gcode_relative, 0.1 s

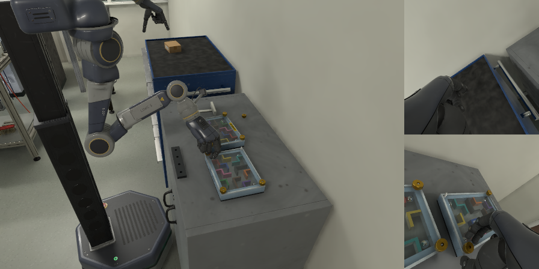R 342 -369 50, -1 0 -100, 45 -89 0, 29, tips 15 24 124, 24 69 125, 6 69 125, -10 40 66, -21 39 60. L 402 292 302, 0 0 -100, -99 12 0, 71, tips 15 12 123, 15 -104 124, 6 -44 74, -10 -41 66, -21 -39 60. Base. Camera 17 -979 643, 36 72 -60, 90 -44 0

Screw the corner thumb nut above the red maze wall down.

T1 G91 G1 X0.0 Y0.0 Z0.0 A-0.1 B0.1 C6.7 S29.7
T2 G91 G1 X0.0 Y0.0 Z0.0 A0.0 B0.0 C0.0 S71.1
